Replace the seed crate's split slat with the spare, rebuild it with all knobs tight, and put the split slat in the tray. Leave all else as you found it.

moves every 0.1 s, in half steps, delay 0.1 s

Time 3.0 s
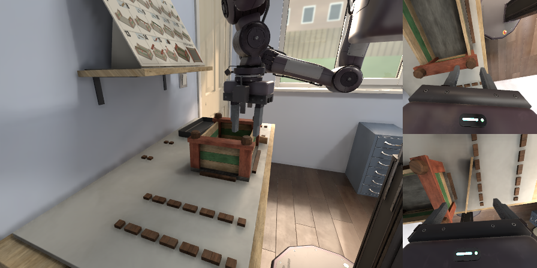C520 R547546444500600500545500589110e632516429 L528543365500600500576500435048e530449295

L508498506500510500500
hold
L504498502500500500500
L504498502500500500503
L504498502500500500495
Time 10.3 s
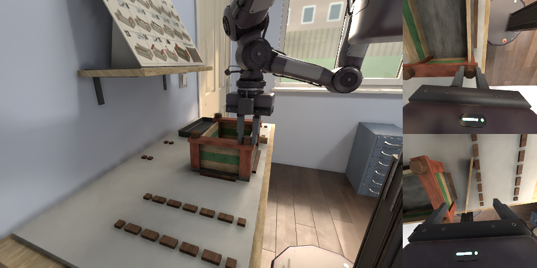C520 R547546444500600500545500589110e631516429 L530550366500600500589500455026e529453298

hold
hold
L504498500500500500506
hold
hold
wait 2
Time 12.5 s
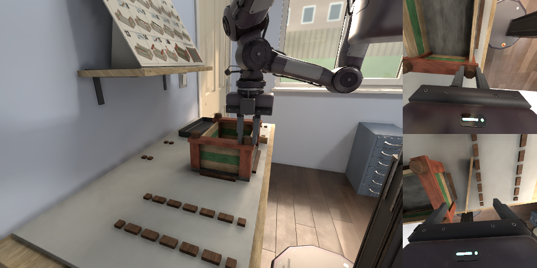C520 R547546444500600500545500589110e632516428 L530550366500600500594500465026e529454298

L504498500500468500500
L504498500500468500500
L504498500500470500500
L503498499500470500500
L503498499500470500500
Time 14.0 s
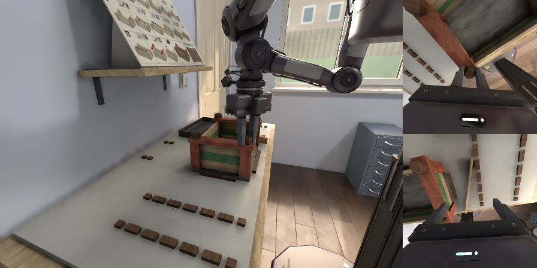C520 R547546444500600500545500589110e632516429 L529550367500600501587500549026e530456297

L503498499500476500500
L504498502500488500500
hold
hold
hold
L504498502500490500500
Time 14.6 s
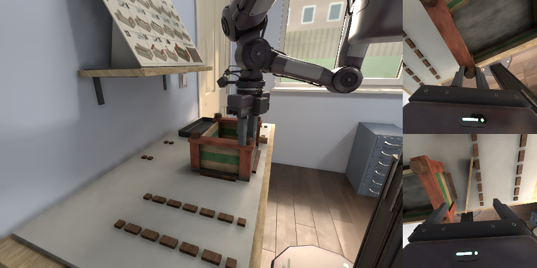C520 R547546444500600500545500589110e632516428 L529550366500600501579500561026e530457296

L503496499500472500500
L503496499500458500500
L503496499500454500500
L503496499500454500500
L503496499500456500500
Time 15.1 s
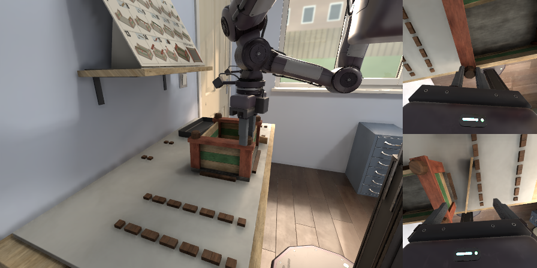C520 R547546444500600500545500589110e632516429 L528550366500600501560500580026e531458296

L504496500500466500500
L504496502500484500500
hold
hold
L504498502500500500515
hold
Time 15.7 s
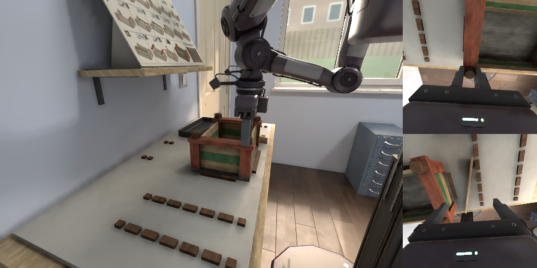C520 R547546444500600500545500589110e632516428 L528550366500600500538500592026e531458296

hold
hold
hold
hold
hold
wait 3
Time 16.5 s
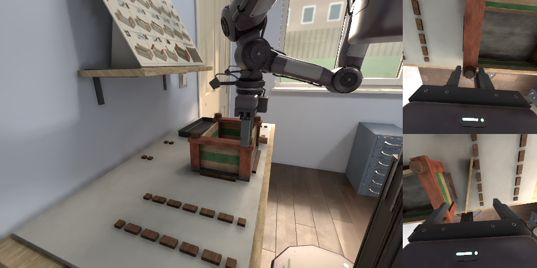C520 R547546444500600500545500589110e632516429 L528550366500600501538500592041e531458296

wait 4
L503498499500514500500
L504498500500538500500
L504498500499554502500
L504498500499560502500
L504498500500562500500
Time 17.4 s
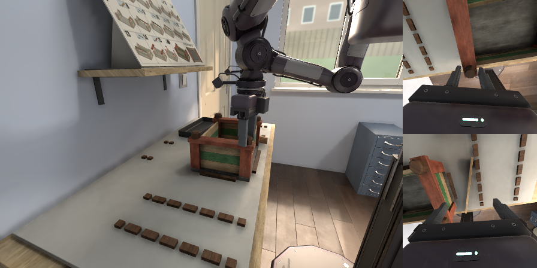C520 R547546444500600500545500589110e632516429 L529550366500600500564500576041e531458296

L504500500500562500500
L504500500500560500500
L504498502500560500500
L504498502500560500500
L504498502500560500500
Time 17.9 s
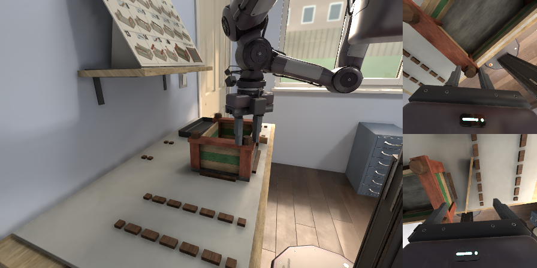C520 R547546444500600500545500589110e632516429 L529550366500600501596500528041e531458296

L502498501500560500500
L502498501500560500500
L504498502501560503500
L504498502501560503500
L504498500500560500500
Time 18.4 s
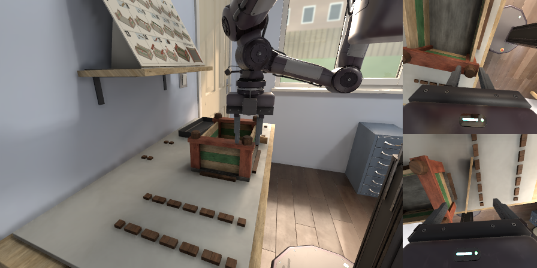C520 R547546444500600500545500589110e632516429 L530550366500600501596500471041e531457296

L503498499500560500500
L502500501500562500500
L504500502500562500500
L504498502499560502500
L502498501499560502500
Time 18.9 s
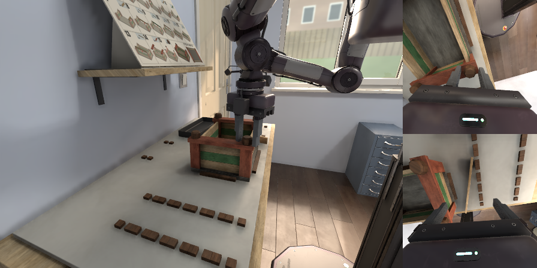C520 R547546444500600500545500589110e632516429 L530550365501600501564500423041e531457296

L502498501500560500500
L503498499500560500500
L503498499500560500500
L504498500500560500500
L504498502500560500500
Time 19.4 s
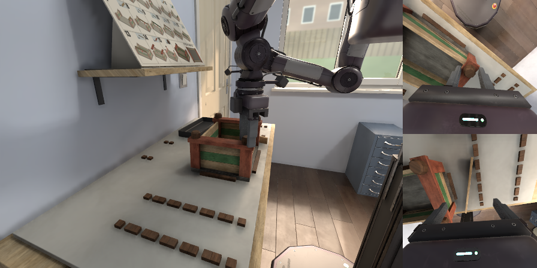C520 R547546444500600500545500589110e632516429 L530550365501600500511500401041e530456296

L504498502500560500500
L502498501500560500500
L502498501500548500500
hold
L504500500502504501500
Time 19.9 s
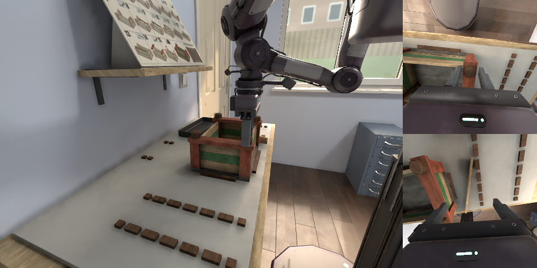C520 R547546444500600500545500589110e632516429 L529550365501600500462500408041e530456297

hold
hold
hold
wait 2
L503498503499500502497
hold
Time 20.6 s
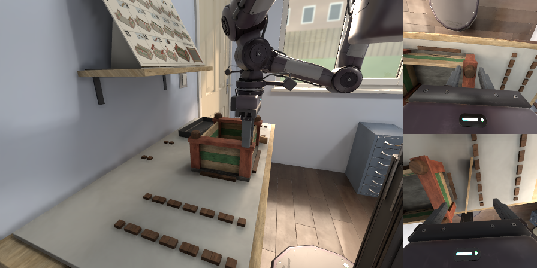C520 R547546444500600500545500589110e632516429 L529550365501600501462501408041e530456296

L502498501
L503498499500500500497
hold
L502498501500500500497
hold
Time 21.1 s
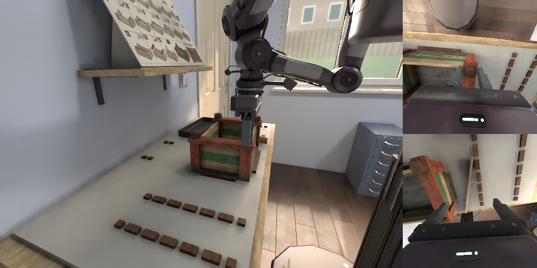C520 R547546444500600500545500589110e632516429 L529550365500600500462500408036e530456296

L504498502500500500497
hold
L503498499500500500497
hold
L504498502500500500497
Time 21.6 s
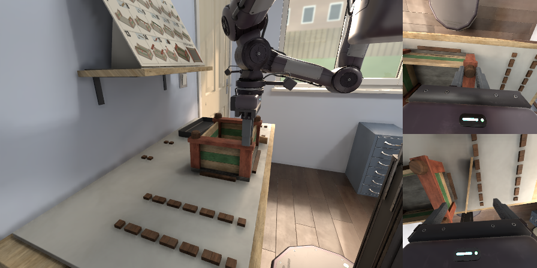C520 R547546444500600500545500589110e632516429 L529550365501600500462501408027e530456296

hold
L504498502500500500497
L504498502500500500497
L504498502500500500497
hold
L504498502500500500497
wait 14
L502498501500482500500
L502498501500450500500
L502498501500428500500
L502498501500422500500
